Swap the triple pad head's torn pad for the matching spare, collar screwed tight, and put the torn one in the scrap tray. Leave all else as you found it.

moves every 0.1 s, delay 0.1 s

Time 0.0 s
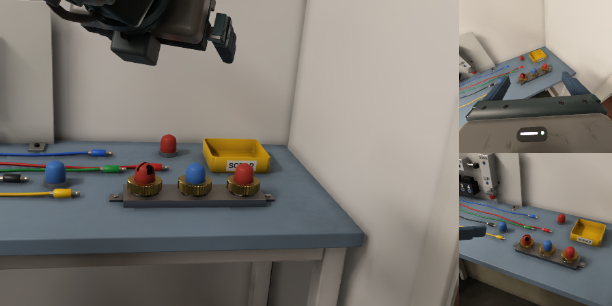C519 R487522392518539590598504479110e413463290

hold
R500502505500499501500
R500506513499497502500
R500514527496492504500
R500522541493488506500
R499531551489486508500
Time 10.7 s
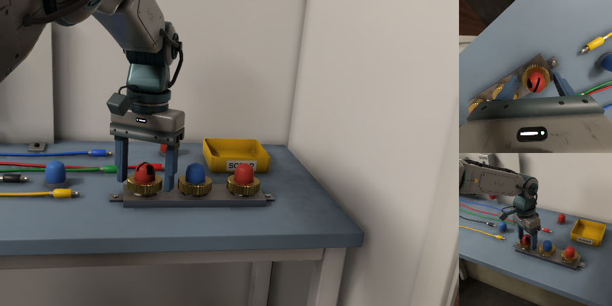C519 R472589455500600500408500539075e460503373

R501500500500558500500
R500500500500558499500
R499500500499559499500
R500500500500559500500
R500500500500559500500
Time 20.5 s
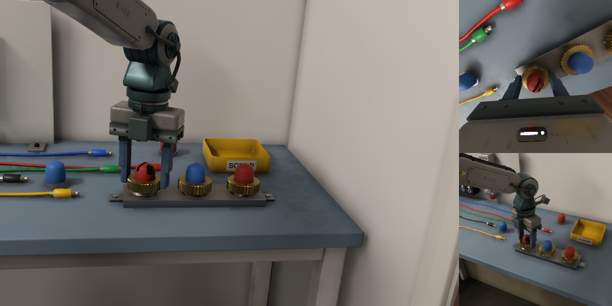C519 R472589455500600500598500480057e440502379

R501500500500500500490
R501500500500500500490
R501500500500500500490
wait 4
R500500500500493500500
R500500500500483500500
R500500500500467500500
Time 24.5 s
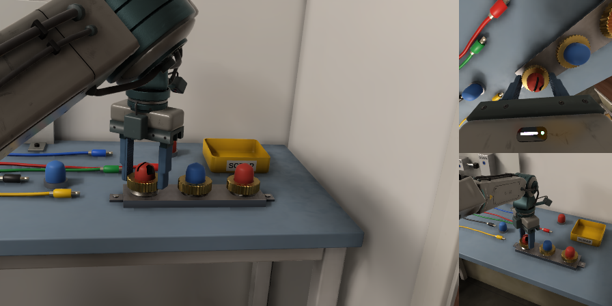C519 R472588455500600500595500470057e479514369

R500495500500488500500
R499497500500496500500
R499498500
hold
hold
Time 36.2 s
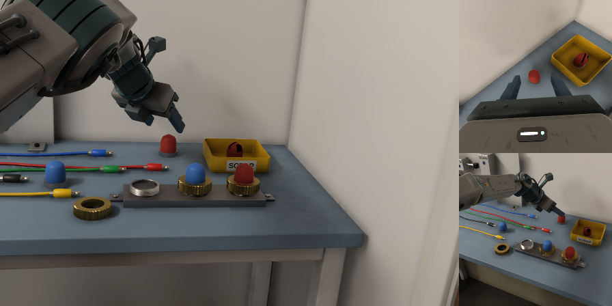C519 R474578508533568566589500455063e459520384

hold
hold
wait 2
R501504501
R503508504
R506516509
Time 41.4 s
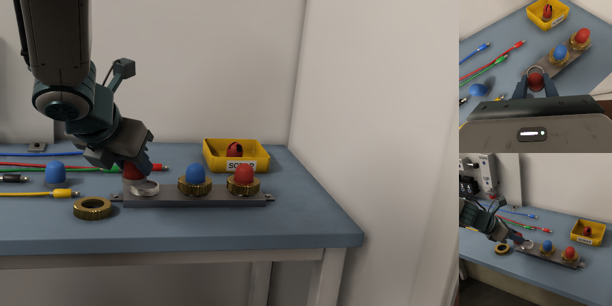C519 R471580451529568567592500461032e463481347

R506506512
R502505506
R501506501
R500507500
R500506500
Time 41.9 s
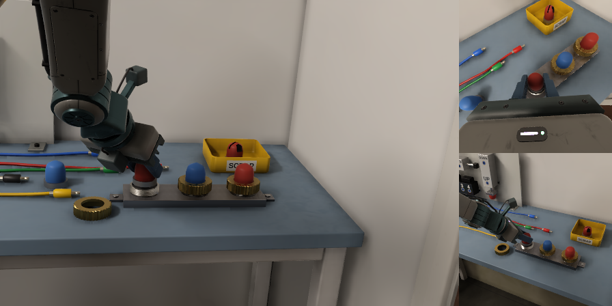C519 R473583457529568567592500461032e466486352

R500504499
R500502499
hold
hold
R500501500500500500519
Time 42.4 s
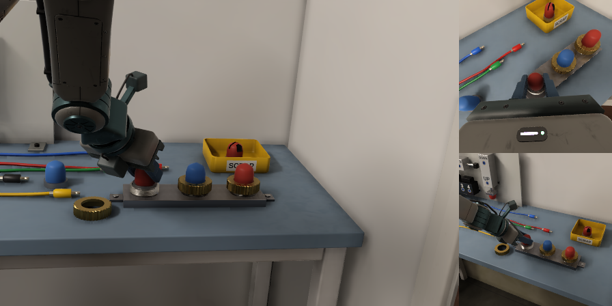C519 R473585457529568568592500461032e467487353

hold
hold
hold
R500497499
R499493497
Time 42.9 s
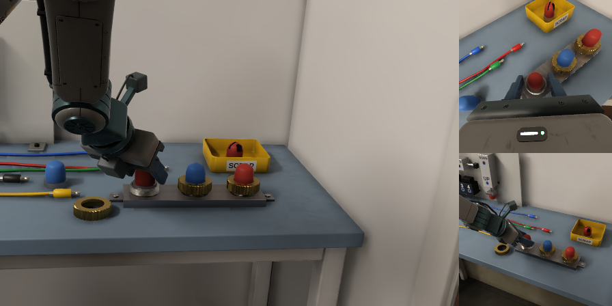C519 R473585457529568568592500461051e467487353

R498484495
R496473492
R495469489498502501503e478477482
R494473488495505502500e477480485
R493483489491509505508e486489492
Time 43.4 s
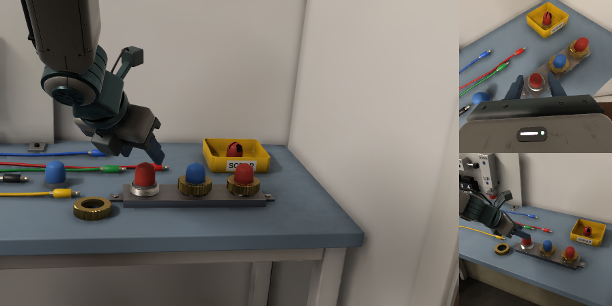C519 R471574453530569566591500459054e461480347

R490495489486514509500e499500500
R487503488483517512506e508508508
R484507487481519514500e511513513
R483506486482520515507e511514515
R482506486483520517500
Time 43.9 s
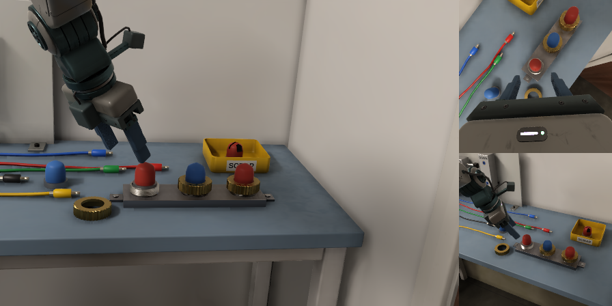C519 R465573447529588537576501435072e459480348

R483505487484520517506
R483505488485520518500
R484504489487518517504
R487503491490515514500
R491502494493511510500
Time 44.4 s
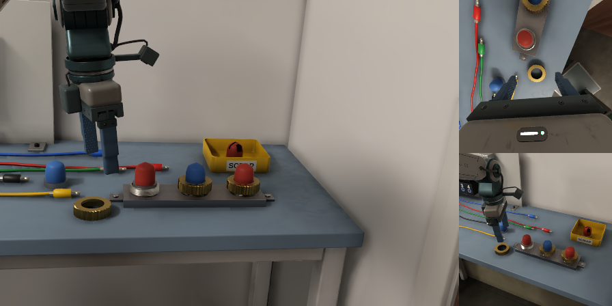C519 R457575440507600505550501413082e465488355

R494501497496506506500
hold
R500500499500501501500
hold
R500500500
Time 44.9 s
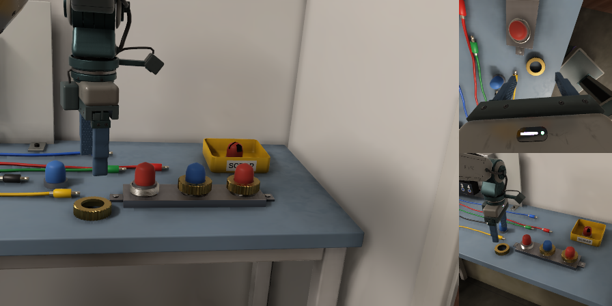C519 R455575439500600500543500409082e467490357

hold
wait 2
R500504500500500500497
R500509499500500500493
R500518499
R500526500
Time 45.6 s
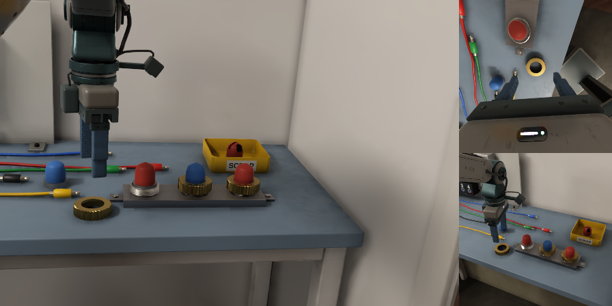C519 R454577439500600500543500410075e467491357

R499531500
R499531500
R500525499
R500519500
R500511500
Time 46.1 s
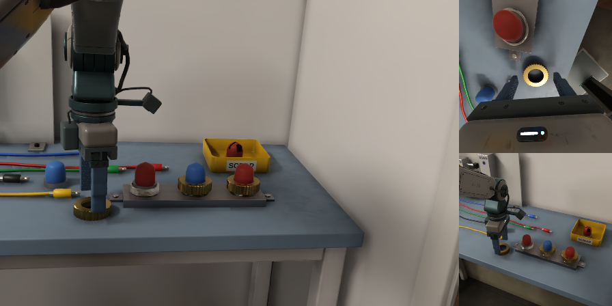C519 R454591439500600500543500410075e469495361

R500506500
hold
hold
R500499500500500499460
R500499500500500499460
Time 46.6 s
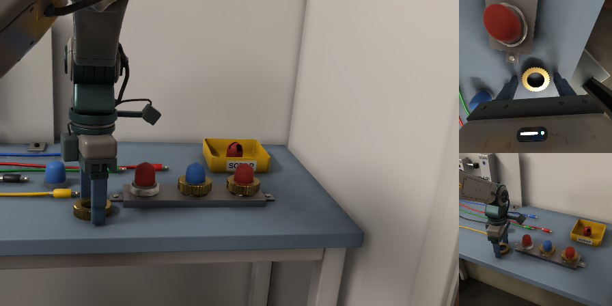C519 R454595439500600500543500409075e469497362

R500500500500500500460
R500500500500500500490
R500500500500500500490
R500500500500500500490
hold
hold
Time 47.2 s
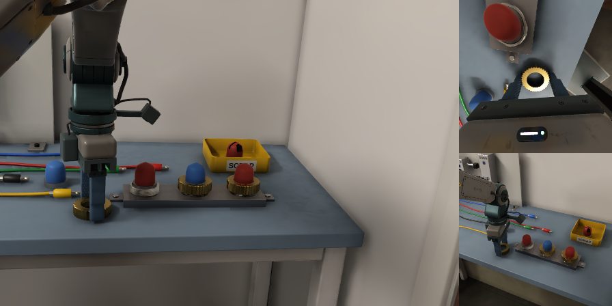C519 R454595439500600500543500409058e469497362

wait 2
R500495500
R500488500
R500475500
R501464500
R503461503500497500500
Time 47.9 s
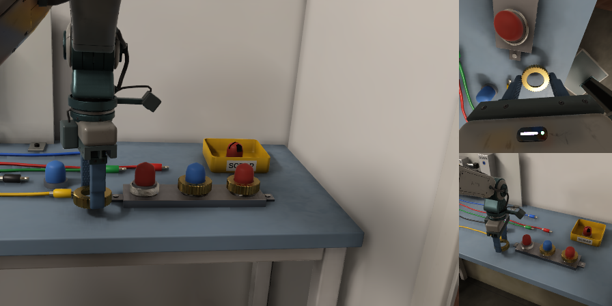C519 R454588439500600500543500410058e468495361

R507465506500493500500
R515476514500486500500
R524486521500479500500
R529496525500475501500
R530500526500474500500
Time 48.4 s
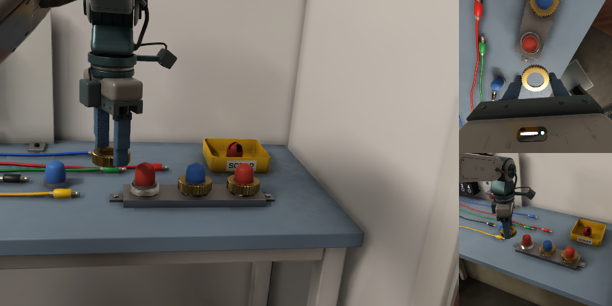C519 R462574446500600500563500422058e469495360

R525500522500477500500
R519500517500483500500
R512500511501490500500
R506500506501495500500
hold
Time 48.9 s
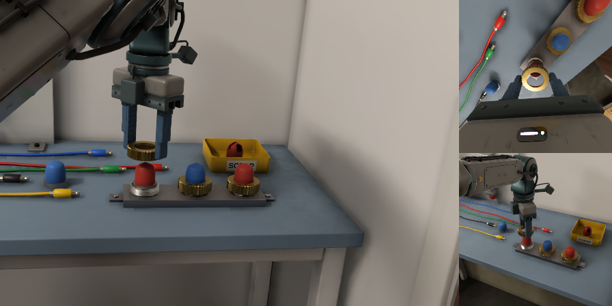C519 R472575455500600500584500445058e473506368

R500499500500499500500
hold
hold
hold
R500502499
R500506499e504504500
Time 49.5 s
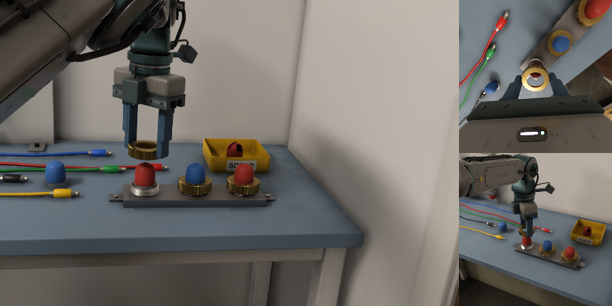C519 R472575455500600500584500446058e473506368

R500512500
R500517500
R500520500
R500520499
R500517500
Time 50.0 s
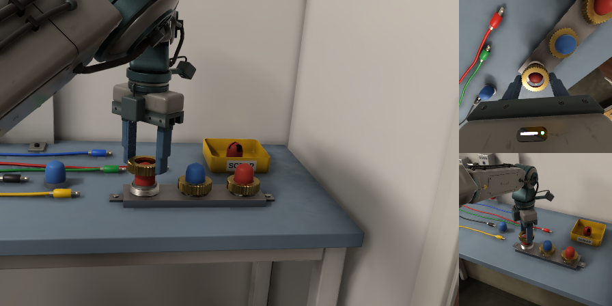C519 R472582455500600500584500446058e474509368

R500512500500499500500
R500507500500495500500
R500504500500491500500
R500502500500487500500
R500502500500484500500
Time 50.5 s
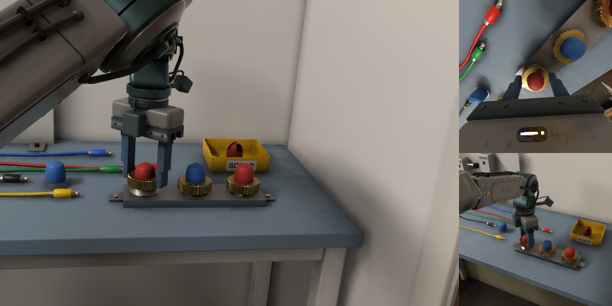C519 R472588455500600500589500454058e476511369

R500502499500483500500
R500502499500483500500
R499501500501483500500
R500501500500483500500
R500502500500485500500
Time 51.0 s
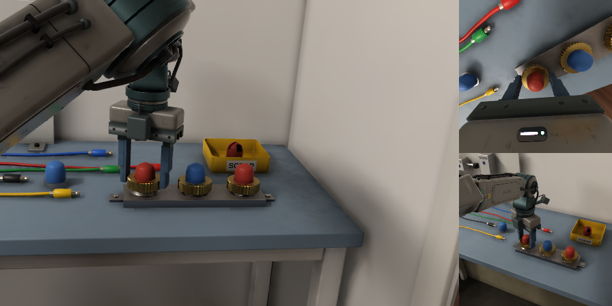C519 R472588455500600500598500482058e477513369

R500502500500491501500
R500502500500495500500
hold
hold
R500502501500503500500
R500502501500512500500
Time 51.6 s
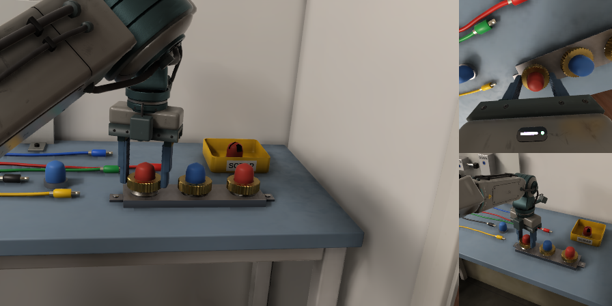C519 R472588455500600500600500491057e477513369

R500502501500531500500
R499502501500547500500e495495501
R500502501500557500500
R500502501500560500500
R500502501500560499500
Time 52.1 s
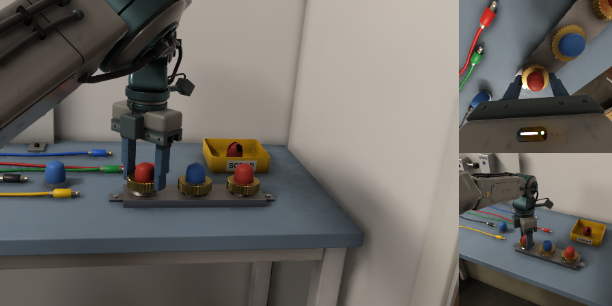C519 R472588455500600500578500437057e475511370

R500502502499560499500
R500502501499560499500
R501502501499560499500
R501502501499560499500
R501502501499560499500e489497504
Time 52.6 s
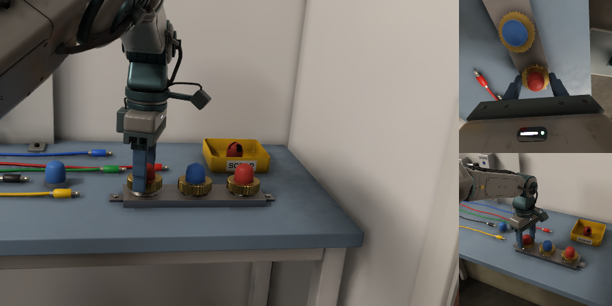C519 R472589455500600501483501402057e468506371

R501502501499560499500
R501502500499560500500
R501502500499560500500
R501502500499560500500
R501501500499560500500
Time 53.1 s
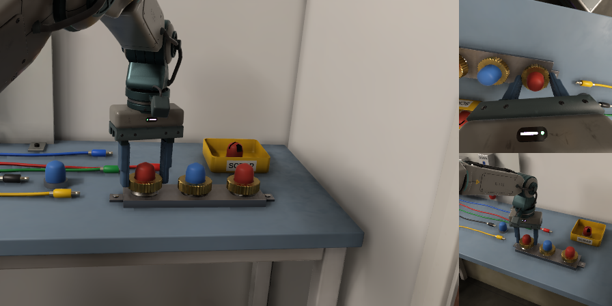C519 R472589456500600501406500467057e462504372

R501501500499560500500
R501501499499560500500
R501501499499560500500
R500501499499559500500
R500501499499559499500e489499504
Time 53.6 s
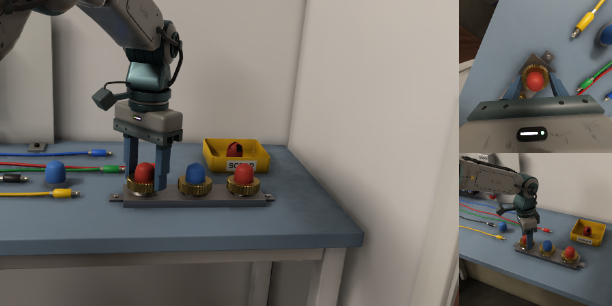C519 R472589456500600500426500567057e455502374

R500501499499559499500
R500501499499559499500
R500501499499559499500
R500501499499559499500
R500501499499559499500
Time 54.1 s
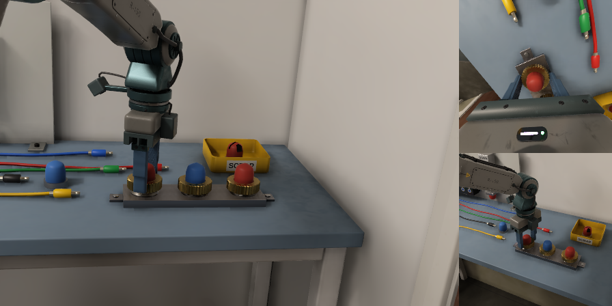C519 R473589455500600501523499597057e448501376

R499501500499559500500
R499501500499559500500
R499501500499558500500
R499501500499554500500
R500500501499547500500
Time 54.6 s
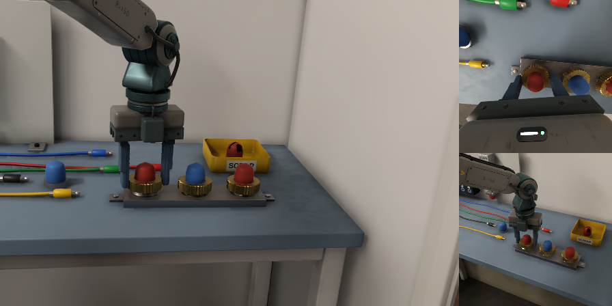C519 R472589455500600501596500528057e440501378

R500500501499533500500
R500501501500518500517
R500501501500507500500
hold
hold
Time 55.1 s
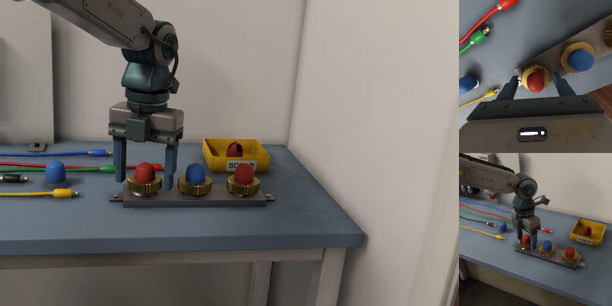C519 R472589455500600500597500476074e436503380

hold
hold
R500499500500493500500
R500499500500484500500
R500500500500468500500
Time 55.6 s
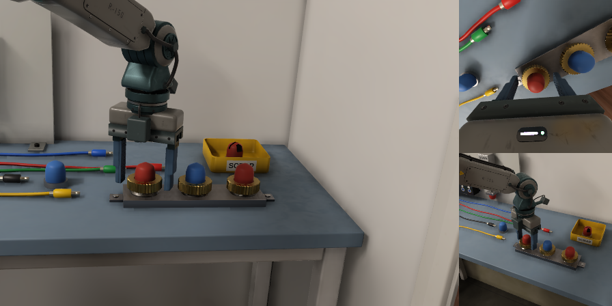C519 R472589455500600500599500483074e437503380

R501500500500454501500e514497495
R500500500500445501500
R501500499500442501500
R499501499500441500500
R500500500500441500500
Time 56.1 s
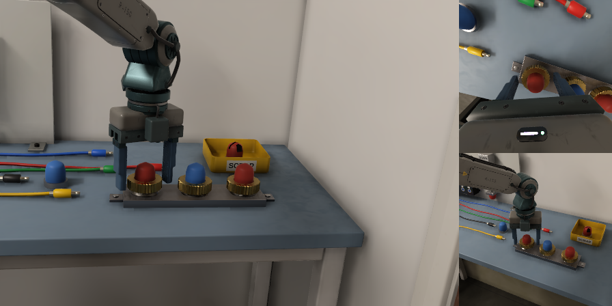C519 R472589455500600500576500565074e443501378

R500499500500441501500
R500500500500441501500
R500500500500441501500
R500500500500441501500
R500500500500441501500e517502495
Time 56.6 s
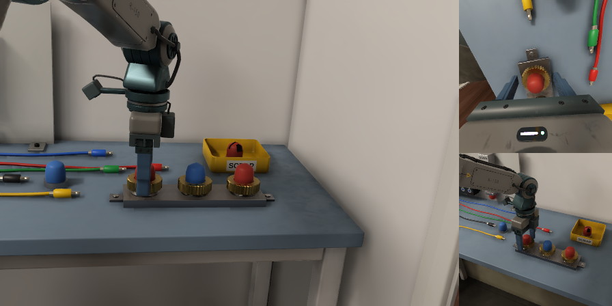C519 R472589455500600500480500598074e449501376

R500500500500441501500
R500500500500441501500
R500500500500441500500
R500500500501441500500
R500500500501442501500
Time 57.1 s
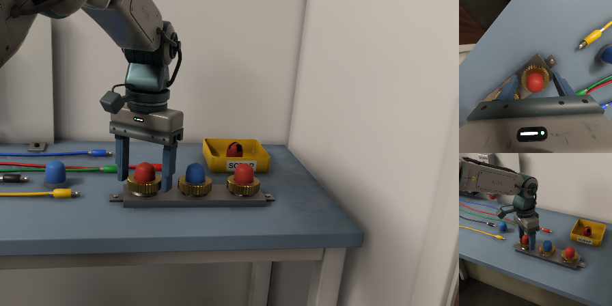C519 R472589455500600500408500540074e457502374

R500500500500442501500
R500500500500441500500
R500500500500441500500e515507496
R500500500500441501500
R501500501500441501500
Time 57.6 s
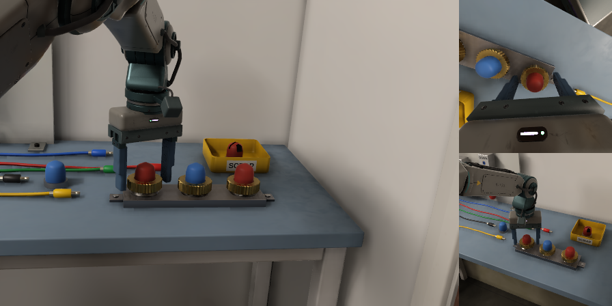C519 R472589455500600500427500431074e464504372

R500500500500441500500
R499500500501441500500
R499500500501441501500
R500500500500441501500
R500501500500441500500
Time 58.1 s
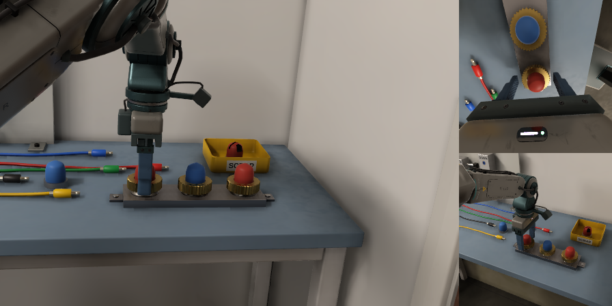C519 R472589455500600500525500403074e471508370

R500500500500441500500e513510497
R500500499500442501500
R501500500500446501500
R500500500501453500500
R500500500501468500500
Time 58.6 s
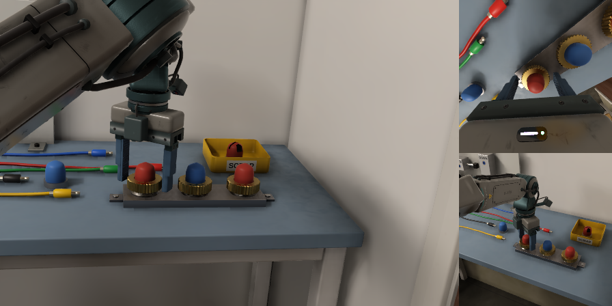C519 R472589455500600500595500470074e476513370

R500500500500482500460
R500500501500493500460
R500500500500498500460
R500500500500500500490
R500500500500500500490
R500500500500500500490
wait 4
R500500500500507500500
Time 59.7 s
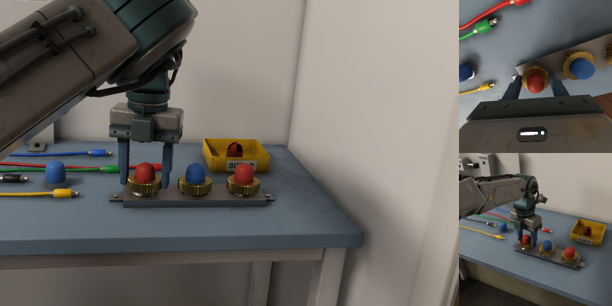C519 R472589455500600500600500494057e478514369

R500500500500516500500
R500500500500532500500
R500500500500546500500
R499500500500555500500e492493502
R499500500500558500500
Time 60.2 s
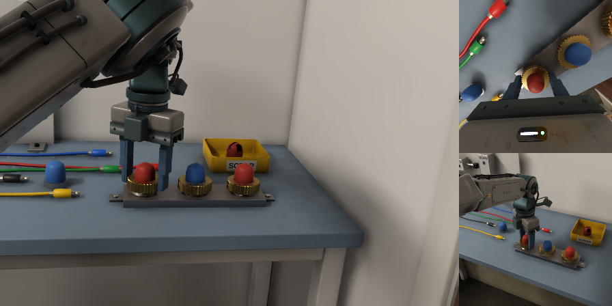C519 R472589455500600500588500453057e476512370

R499500500499559500500
R500500500499559499500
R500500500499559499500
R500500500499559499500
R500500500499559499500
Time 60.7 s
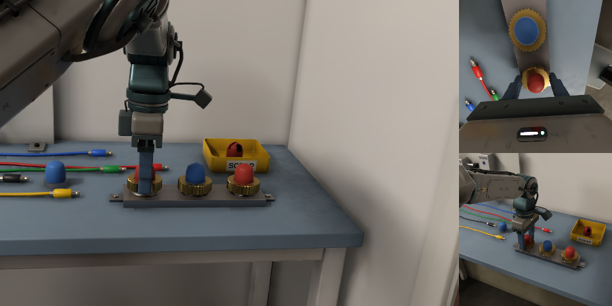C519 R472589455500600501503501400058e470507370

R500500500499559500500e489495504
R500500501499559500500
R500500501499559500500
R500500501499559500500
R500500501499559500500
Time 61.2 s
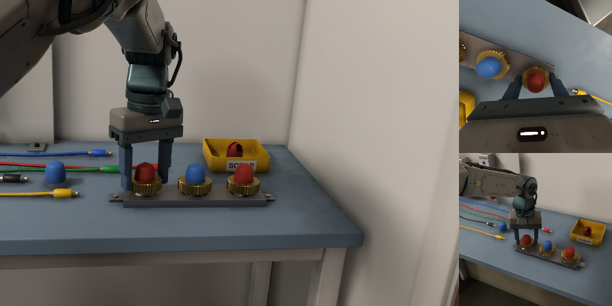C519 R472589455500600501414501449058e463504372

R500500501500559500500
R500500501500559500500e490498503
R500500501500559500500
R500500501500559500500
R500500501500559499500
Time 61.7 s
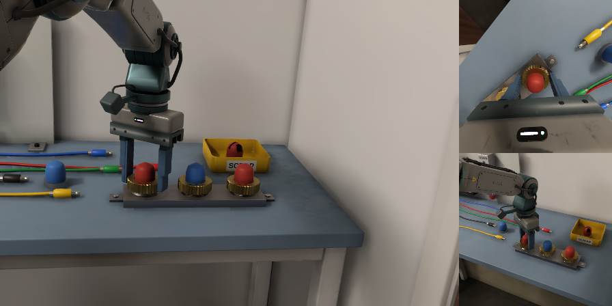C519 R472589455500600500413500550057e457502374

R500500501500559499500
R500500501499559499500
R500500501499559499500
R500500500499559499500
R500500500499559499500
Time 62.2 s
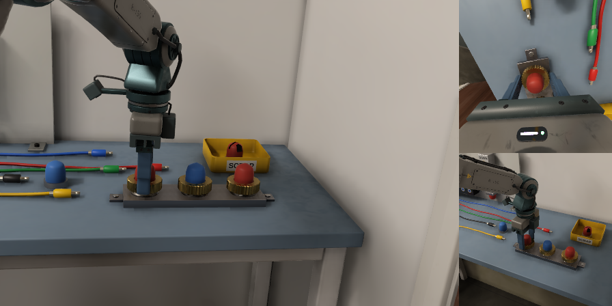C519 R472589455499600501501499600058e449501376

R500500500499558499500
R500500500499558500500e489503505
R500500500499559500500
R500500500499559500500
R500500500499554500500
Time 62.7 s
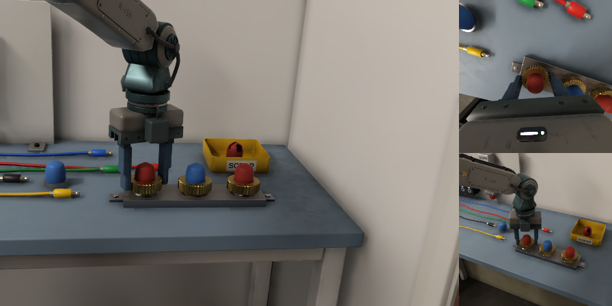C519 R472589455500600500588500548057e442502378

R500500500500547500500
R500500500500532500500
R500500500500518500517
R500500500500508500500
hold
